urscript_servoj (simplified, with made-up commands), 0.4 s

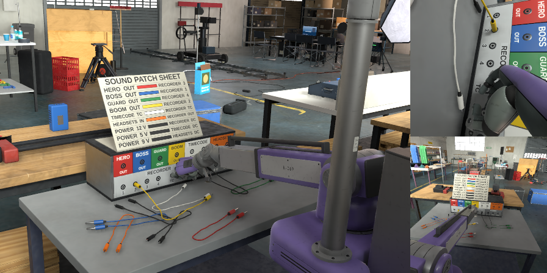R joints 0 77 202 29 -27 -94, 883 28 48, 59 -37 -72, 52 85 -1, 7, tips 17 29 103, 18 67 105, 7 36 87, -8 31 79, -18 32 70. Torso joints 654. Base. Camera -653 910 751, 81 -52 -28, -53 -85 4
servoj([0.0001, 1.3502, 0.202, 0.5104, -0.4711, -1.6428])
rq_move(235)
set_thumb([0.017, 0.029, 0.103])
set_index([0.018, 0.067, 0.105])
set_middle([0.007, 0.036, 0.087])
set_ring([-0.008, 0.031, 0.079])
set_little([-0.018, 0.032, 0.070])
set_torso([0.654])
set_base([0.000, 0.000, 0.0000])

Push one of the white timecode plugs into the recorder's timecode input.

servoj([-0.0472, 1.3416, 0.202, 0.0064, -0.3803, -1.0367])
rq_move(234)
set_middle([0.007, 0.036, 0.086])
set_ring([-0.008, 0.031, 0.078])
set_little([-0.017, 0.032, 0.071])
